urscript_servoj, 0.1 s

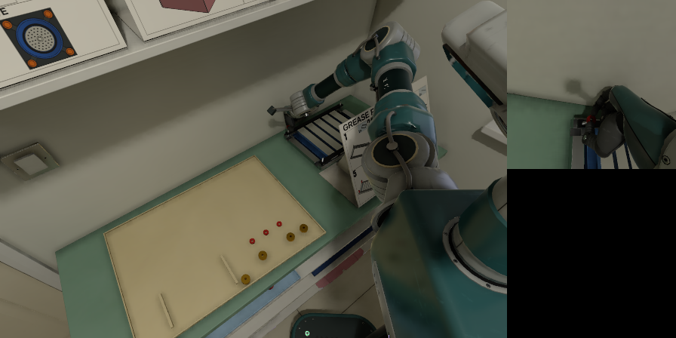R joints 61 105 -113 82 -134 29 -81, 201 -741 907, 0 -1 -100, 19 -98 1, 4, tips 18 33 106, 19 59 107, 7 44 65, -10 42 57, -22 41 52. Torso joints 810. Base. Camera 259 112 1649, 8 -65 -76, -100 -4 -7
servoj([1.0653, 1.8344, -1.9647, 1.4334, -2.3360, 0.5055, -1.4055])
rq_move(244)
set_thumb([0.018, 0.033, 0.106])
set_index([0.019, 0.059, 0.107])
set_middle([0.007, 0.044, 0.065])
set_ring([-0.010, 0.042, 0.057])
set_little([-0.022, 0.041, 0.052])
set_torso([0.810])
set_base([0.000, 0.000, 0.0000])

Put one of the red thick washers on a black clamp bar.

servoj([1.0681, 1.8275, -1.9729, 1.4350, -2.3515, 0.5074, -1.3856])
rq_move(255)
set_thumb([0.018, 0.034, 0.105])
set_index([0.018, 0.057, 0.106])
set_little([-0.021, 0.040, 0.052])
set_base([0.000, 0.000, -0.0005])
